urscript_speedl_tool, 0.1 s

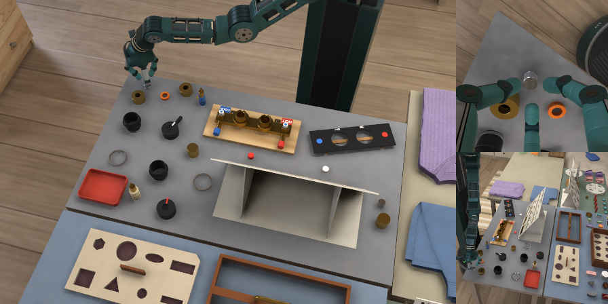R -325 1268 1089, 0 100 0, 98 0 -19, 31, tips 0 -24 153, 21 12 153, -20 12 152. Base. Camera 1321, -3 85 53, 100 3 0

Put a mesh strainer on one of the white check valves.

speedl(in_tool([-0.007, 0.004, 0.026, 0.00, 0.00, 0.00]), a=5)
rq_move(202)
set_thumb([0.000, 0.000, 0.000])
set_index([0.000, 0.000, 0.000])
set_middle([0.000, 0.000, 0.000])
set_base([0.000, 0.000, 0.00])
